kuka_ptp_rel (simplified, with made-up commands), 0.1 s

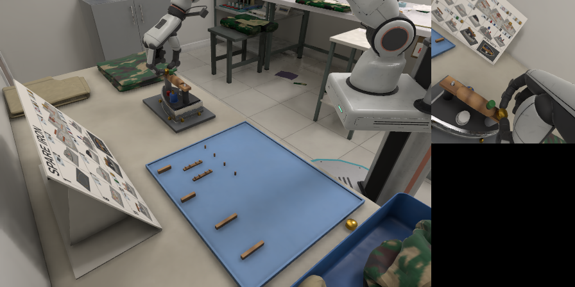R joints 8 42 71 23 56 -84, 801 7 130, 0 0 -100, 76 65 0, 6, tips 18 47 154, 31 84 157, 9 63 98, -14 59 88, -31 58 79. Torso joints 466. Base. Camera 537 955 551, 7 -79 -61, -100 -8 -2

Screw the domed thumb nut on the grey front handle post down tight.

GRIP(0.0)
SET_thumb({thumb_x 1.4, thumb_y 0.0, thumb_z -0.9})
SET_index({index_x -1.0, index_y -0.1, index_z -0.9})
